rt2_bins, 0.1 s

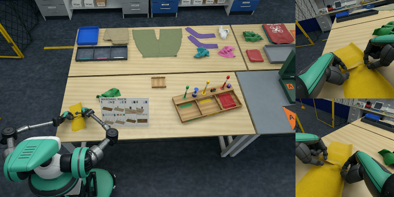R 581 -42 13, -13 41 -90, 97 23 -3, 0, tips 16 38 123, 16 55 124, 7 44 65, -10 41 58, -21 40 53. L 565 45 13, 11 -41 -91, -97 -23 -1, 0, tips 17 -37 123, 16 -61 124, 6 -44 69, -10 -41 61, -22 -40 55. Base. Camera -340 -610 1725, 53 -3 -84, -5 -100 0

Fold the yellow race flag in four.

0 128 128 129 128 128 128 255 128 127 128 128 129 128 128 128 129 128 128 129 128 128 129 128 128 128 128 128 128 244 128 127 128 128 129 128 128 128 129 128 128 129 128 128 128 128 128 128
